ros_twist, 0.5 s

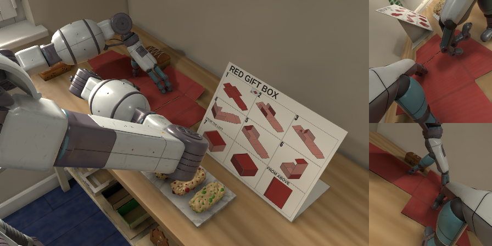R 571 93 10, 16 -2 -99, 98 -13 16, 30, tips 24 23 135, 24 93 136, 8 55 93. L 741 139 14, 18 2 -98, -1 100 2, 119, tips 19 16 151, 32 -150 144, 6 -159 148. Base. Camera -119 -759 938, 56 46 -68, 64 -77 0

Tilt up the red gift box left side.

right_twist: {linear: {x: 0.034, y: -0.004, z: -0.002}, angular: {x: -0.01, y: -0.05, z: 0.00}}
right_gripper: {position: 0.031}
right_thumb: {thumb_x: 0.000, thumb_y: 0.000, thumb_z: 0.000}
right_index: {index_x: 0.000, index_y: 0.000, index_z: 0.000}
right_middle: {middle_x: 0.000, middle_y: 0.000, middle_z: 0.000}
left_twist: {linear: {x: -0.005, y: 0.001, z: -0.006}, angular: {x: 0.00, y: 0.00, z: 0.00}}
left_gripper: {position: 0.119}
left_thumb: {thumb_x: 0.000, thumb_y: 0.000, thumb_z: 0.000}
left_index: {index_x: 0.002, index_y: 0.006, index_z: 0.003}
left_middle: {middle_x: -0.001, middle_y: 0.006, middle_z: 0.002}
cmd_vel: {linear: {x: -0.001, y: 0.000}, angular: {z: 0.000}}
